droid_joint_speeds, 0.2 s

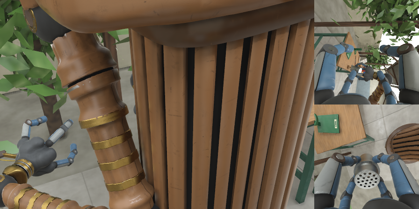R joints -40 -16 1 125 -20 -109 -78, 386 -114 1080, 19 -27 -95, -32 89 -32, 54, tips 0 -37 178, 37 0 179, 0 37 179, -37 0 178. L joints 10 -35 27 118 100 -78 133, 394 258 1208, 70 -70 -10, 55 45 70, 110, tips 0 65 179, 65 0 179, 0 -64 179, -65 0 179. Torso joints 713. Base. Camera -522 389 1854, 74 -41 -54, -51 -86 -4

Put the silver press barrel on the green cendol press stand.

[0.00, 0.00, -0.01, 0.00, 0.00, 0.00, 0.01, 0.80, 0.000, 0.000, 0.000, 0.000, 0.000, 0.000, 0.000, 0.000, 0.000, 0.000, 0.000, 0.000, 0.00, 0.00, 0.01, 0.00, 0.01, -0.01, 0.00, 0.44, 0.000, 0.000, 0.000, 0.000, 0.000, 0.000, 0.000, 0.000, 0.000, 0.000, 0.000, 0.000, 0.000, -0.001, -0.215, 0.00]
